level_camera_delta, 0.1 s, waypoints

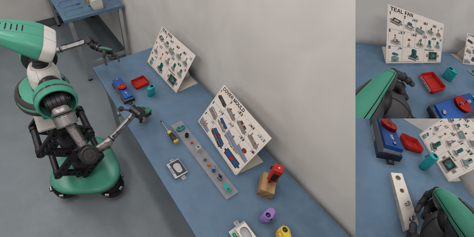R -207 1215 991, 0 100 1, 22 -1 97, 10, tips 17 29 107, 18 64 108, 6 43 74, -10 40 66, -21 39 59. L -457 1114 1432, 36 58 -73, -90 0 -44, 51, tips 16 -1 125, 15 -92 126, 6 -43 74, -10 -40 66, -21 -39 59. Base. Camera 1237, 1 77 63, 100 -1 0

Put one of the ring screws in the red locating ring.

R500504500500499499494t500503500i501494500m500500500r500500500l500500500 L500500499500500500501t500500500i499499500m500500500r500500500l500500500 B500500500
